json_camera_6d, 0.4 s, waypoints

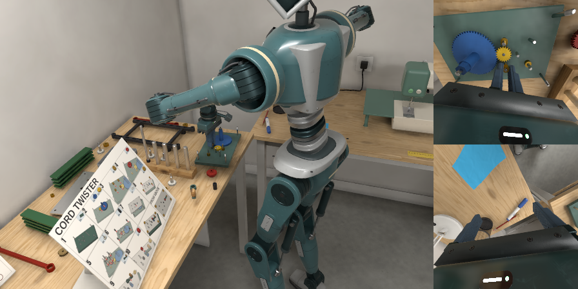R 324 -227 1611, 7 83 55, -68 44 -58, 110. L -23 -7 1507, 7 83 56, -54 50 -68, 12. Base. Camera 869, -7 -83 -55
{"right": {"position": [0.324, -0.227, 1.611], "rotation": [0.730, 0.332, -0.597, -0.679, 0.444, -0.584], "gripper": 0.110}, "left": {"position": [-0.023, -0.007, 1.507], "rotation": [0.839, 0.252, -0.483, -0.540, 0.500, -0.677], "gripper": 0.012}, "base": [0.000, 0.000, 0.000]}

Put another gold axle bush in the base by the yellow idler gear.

{"right": {"position": [0.324, -0.228, 1.610], "rotation": [0.730, 0.332, -0.597, -0.679, 0.444, -0.584], "gripper": 0.110}, "left": {"position": [-0.022, -0.001, 1.511], "rotation": [0.839, 0.246, -0.486, -0.539, 0.500, -0.678], "gripper": 0.009}, "base": [0.000, 0.000, 0.000]}
